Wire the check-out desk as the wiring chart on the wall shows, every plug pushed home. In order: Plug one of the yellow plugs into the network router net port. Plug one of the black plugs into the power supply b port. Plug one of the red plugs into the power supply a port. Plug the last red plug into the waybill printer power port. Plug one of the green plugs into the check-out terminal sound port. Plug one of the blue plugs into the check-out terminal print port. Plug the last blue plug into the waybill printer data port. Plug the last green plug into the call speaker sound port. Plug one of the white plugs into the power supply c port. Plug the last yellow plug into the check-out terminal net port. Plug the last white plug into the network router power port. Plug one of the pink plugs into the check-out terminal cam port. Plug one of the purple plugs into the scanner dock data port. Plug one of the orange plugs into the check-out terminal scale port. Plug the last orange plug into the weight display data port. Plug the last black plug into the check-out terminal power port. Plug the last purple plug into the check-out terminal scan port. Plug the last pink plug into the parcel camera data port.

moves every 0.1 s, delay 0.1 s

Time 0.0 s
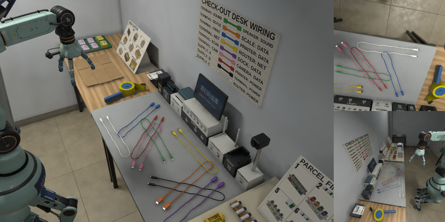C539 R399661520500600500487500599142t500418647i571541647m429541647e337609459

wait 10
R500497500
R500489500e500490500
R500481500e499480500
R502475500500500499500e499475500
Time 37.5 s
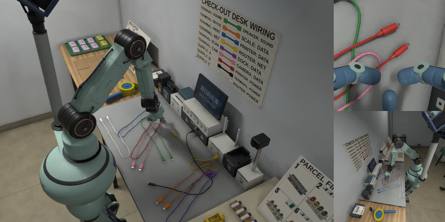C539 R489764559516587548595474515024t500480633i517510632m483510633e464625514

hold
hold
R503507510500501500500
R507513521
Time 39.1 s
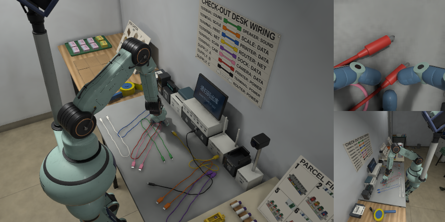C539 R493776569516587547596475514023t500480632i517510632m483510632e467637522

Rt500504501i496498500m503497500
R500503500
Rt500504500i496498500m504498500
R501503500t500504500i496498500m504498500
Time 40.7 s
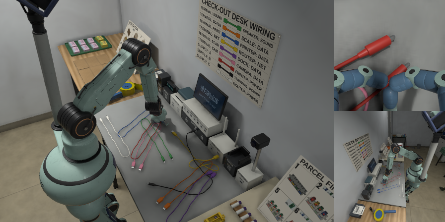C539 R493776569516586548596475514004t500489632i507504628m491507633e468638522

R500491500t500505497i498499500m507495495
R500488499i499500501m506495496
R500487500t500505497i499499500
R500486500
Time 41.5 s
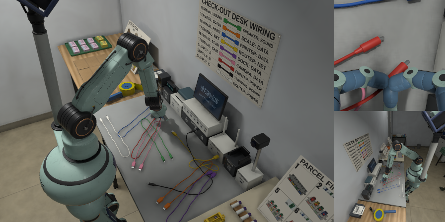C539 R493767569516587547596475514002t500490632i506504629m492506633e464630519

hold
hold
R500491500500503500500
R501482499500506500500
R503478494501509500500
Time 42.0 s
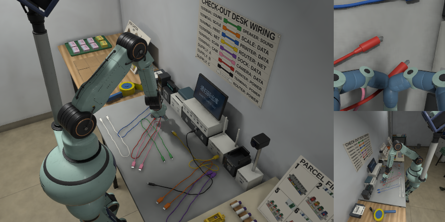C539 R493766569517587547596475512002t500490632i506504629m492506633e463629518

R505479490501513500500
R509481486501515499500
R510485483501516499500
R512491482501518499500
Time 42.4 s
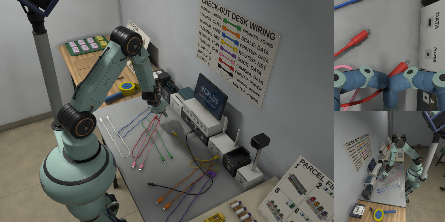C539 R495756565525586545596474495002t500490632i506504629m492506633e459621514

R512498482501517499500
R512506482500517499500i498499500m507494495
R511511483500518499500
R512515486501517499500
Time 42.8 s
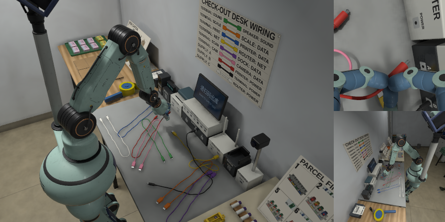C539 R501755557537585538591474469002t500490632i506504629m492506633e458619512

R513519489501517498500t500507496i497498498m508494493
R515520495500516498500t500506497i498499499m507494494
R516519502500513499500t500507496i497498498m508493493
R517518506500509499500t500507495i496498497m509493492
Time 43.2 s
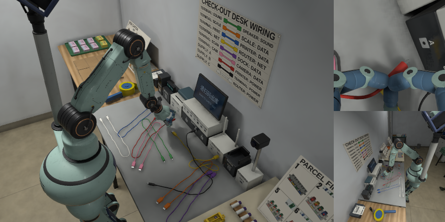C539 R507763552547584528580473447001t500491633i506503629m493506633e462626517

R517516508500506499500t500508495i495497497m510492492
R515510509
R513505507t500506496i498499499m507494494
R507501504
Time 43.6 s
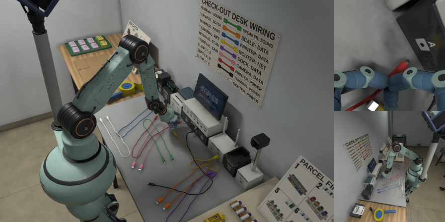C539 R514769555550583523574472439001t500491633i506503630m493506634e466634521

R502500501
hold
hold
hold
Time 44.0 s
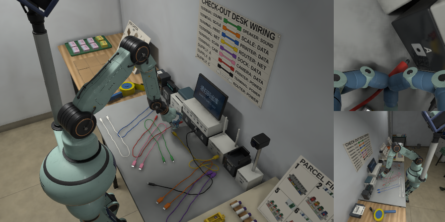C539 R516770556550583523574472439001t500491633i506504630m493506634e466635521

R501500501
R503500502
R504500503
R505500503500501500500
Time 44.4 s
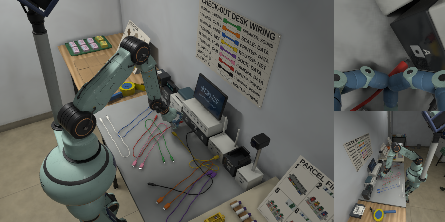C539 R517770556550583523574472439001t500491633i506504630m493506634e467635521

R505500503
R505500503500501499500
R505500503
R504501502
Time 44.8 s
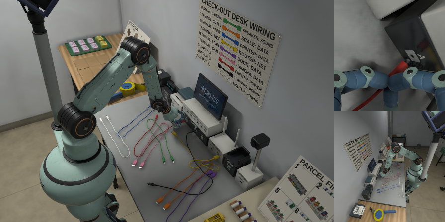C539 R519770558551583523573471438001t500491633i506504630m493506634e467636521

R504501502
R504500502
R504500502501500500500
R505500503501500499500
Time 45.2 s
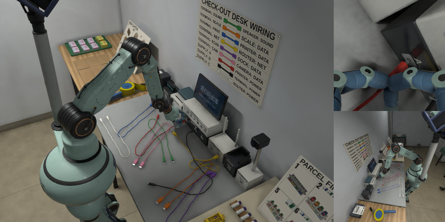C539 R521770559551583523573471438001t500491633i506504630m493506634e467636522

R505500503501500497500i497498499m508493494
R506499503502500496500t500507496i496498498m509493493
R507499504502500497500t500508495i495497497m510492492
R508500504502500497500
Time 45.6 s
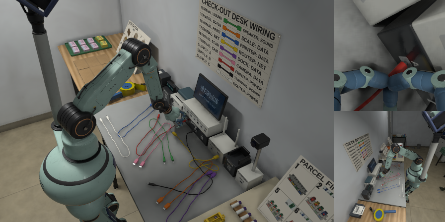C539 R522770559554580524572470438001t500491633i506503630m492506634e468637522

R509500505
R509500504
R509499504
R501501501500500500500
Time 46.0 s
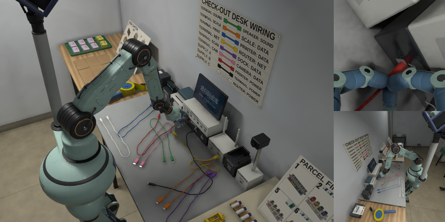C539 R523770560555579525572470438001t500490633i505503630m492505634e468638522

R501501500
hold
hold
R502500501
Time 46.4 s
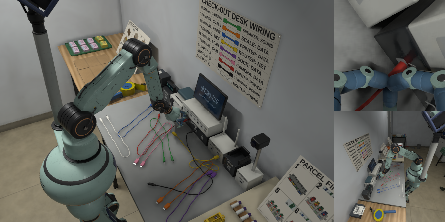C539 R523770560555579525572470438001t500491633i505503630m492506634e468638522

hold
R501500501500500499500
R500500500t500506496i498499498m508494493
R499500499t500500497i503502500m502498496
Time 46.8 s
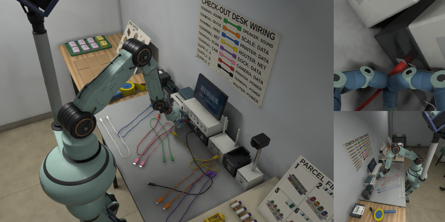C539 R523770560556579525572469438001t500491633i505503630m492506634e468638522

R498500498t500495499i507504502m496501498
R496500498t500494500i507504503m494501499
R495499498t500494501
R494498497t500498500
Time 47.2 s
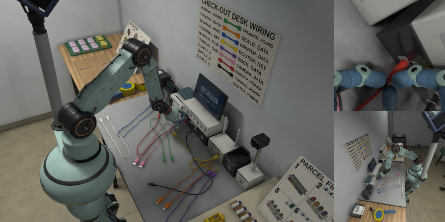C539 R522770559556579525572469438011t500486632i512506632m489506632e468638522

R491491496501499500500m499501500
R488482495500497500500
R486477495499492501500
R484477497499487501500t500496500i503502500m497502500
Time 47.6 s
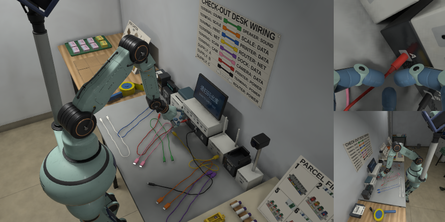C539 R518764557555579528574469440014t500485632i513507633m487507632e466633521

R484479500499484502500t500495500i504503500m496502500
R485482502499483502500
R485483503498483502500m498501500
R485485503498483502500
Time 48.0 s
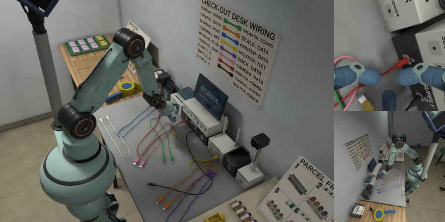C539 R510755558546580538587470460023t500480632i516510633m483509632e462624514

R485488503499483502500
R485490503499483501500
R484494504498484501500
R483498504498484502500
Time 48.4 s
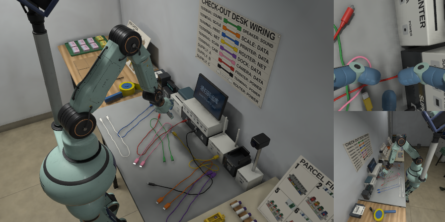C539 R503750560533582546594470484024t500480632i517510633m483510632e459618509

R482502504498483502500
R482506504498482501500
R483511505498483501500
R484514506498483501500
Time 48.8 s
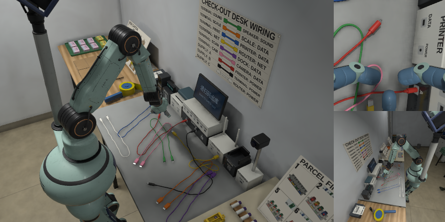C539 R495752562520584550595472510024t500480632i517510633m483510632e459617508

R486515506498484501500
R488516506499486500500
R491518507499488500500
R496518508499490501500
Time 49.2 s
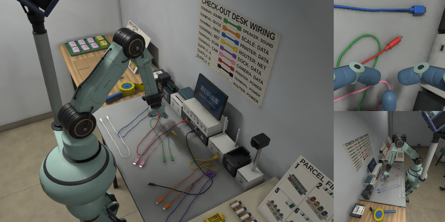C539 R489759564508586551591473532024t500480632i517510633m483510632e462622511

R499516508499494500500
R500514506
R500509503
hold
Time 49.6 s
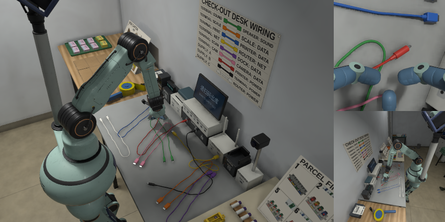C539 R488766567504586550588474539024t500480632i517510633m483510632e466628516

hold
R500501503500504501500
R499503506500508501500
R499505508500512500500
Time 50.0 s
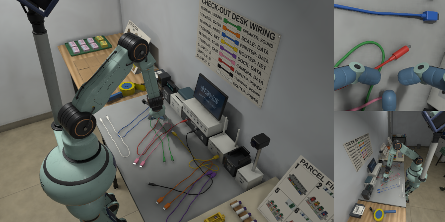C539 R488766568505586550590474535024t500480632i517510633m483510632e466629516

R500505510500515500500
R500505510500515500500
R500505510500515500500
R500505509500514501500
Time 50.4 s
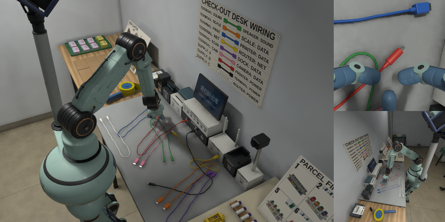C539 R488769572515586548596475515024t500480632i517510633m483510632e463631521

R499506508500512501500
R500509508500508500500
R501512509
R501512506500501500500
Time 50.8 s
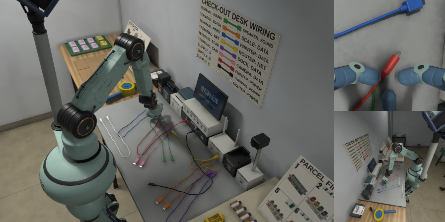C539 R488772576522587545597476501024t500480632i517510633m483510632e460634526

R500510503
R500506501
hold
Rt500500501
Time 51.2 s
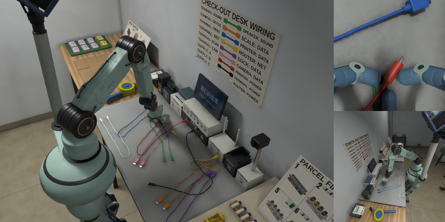C539 R489776577522587545597476500023t500480632i517510633m483510632e461638528

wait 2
R501502500t500505501i496497500m504498501
R501503500
Ri496497500
R500503500t500504500i495497500m504497500
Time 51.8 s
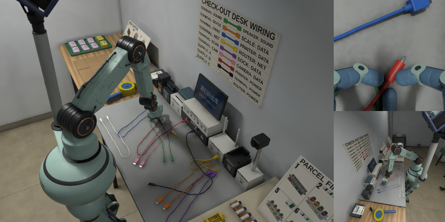C539 R489776577522587545597476500016t500484633i514508633m486508633e461638528

Rt500504500m504497500
Rt500504500m505497500
R500504499t500505500i495498500m500499500
Rt500500499
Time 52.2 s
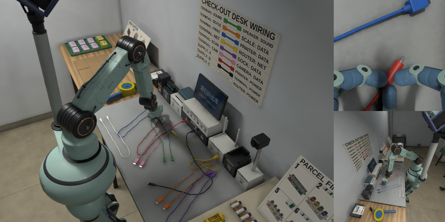C539 R489776577522586545597475500010t500488633i514507633m490506633e461638529

Rt500502498i496499498m504497498
Rt500504497i493497496m507496496
hold
hold
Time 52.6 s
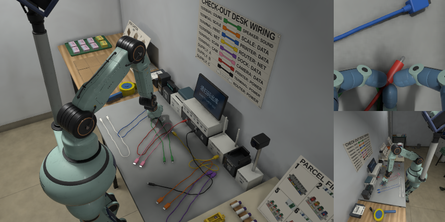C539 R489776577522586545597475500008t500488633i512506631m491506633e461638529

Rt500505497m505496496
R501502500i496498499m506495496
R500499500t500506496i496498499m506495495
R500496500
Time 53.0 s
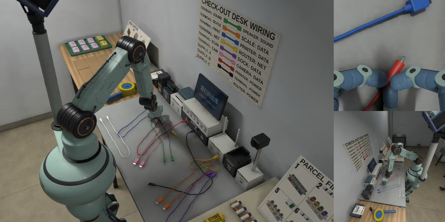C539 R489776577522587545597476500005t500488633i509505629m492506633e461638529

R500492500t500506496i496498498m507495494
R500489500t500505497i498499499m506495495
R500487500
R500486500i498499500
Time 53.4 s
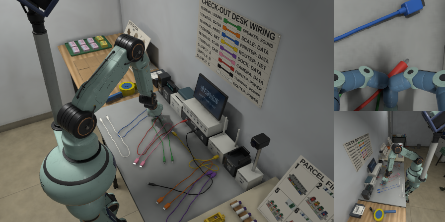C539 R489772577522587545597476500002t500490632i507504629m493506633e460635527

R500487500
R500491500
R500495500
hold
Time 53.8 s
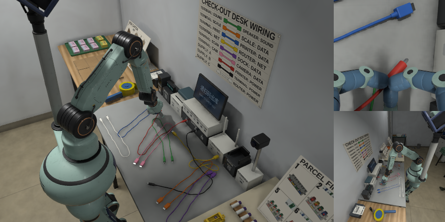C539 R489767577522587545597476500002t500490632i506504629m493506633e458631525

hold
hold
R500494500500503499500
R499487500501506499500
R499484499501509499500
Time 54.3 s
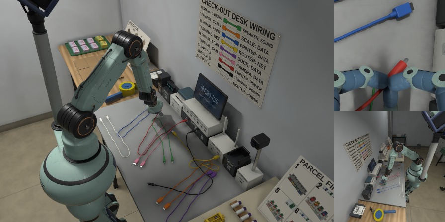C539 R489766577523587545597475498002t500490632i506503629m493506633e458630525

R501485498501512499500
R504486496502514499500
R506490493502516498500
R508498491502518498500
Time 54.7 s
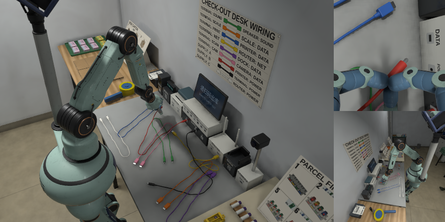C539 R489759576531585542595474481002t500490632i506503629m493506633e453625523

R509507491502519498500
R510512495502518497500
R510513500501518497500t500505497i498499499m507494495
R511514504501517497500t500506497i497498498m508494494
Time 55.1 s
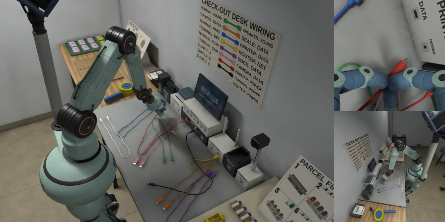C539 R494761573545583534585472456002t500490632i506503629m493506633e452627526

R511513506501515497500t500507496i496498497m509493493
R513514507501511498500t500506496i496498498m508493493
R514513508500507499500i497499498m507494494
R515509508t500505497i497499499
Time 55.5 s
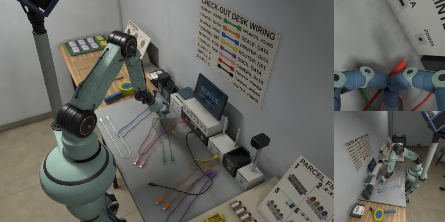C539 R499767575554581525572471438001t500491632i506503629m493506633e452634533

R513505507
R508502504
hold
hold
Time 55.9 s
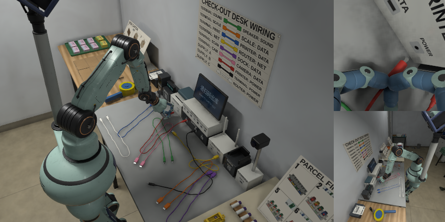C539 R505770577555581523571470436001t500491633i506503630m493506633e455638534

hold
R501499501
R503499502500501500500
R504500503
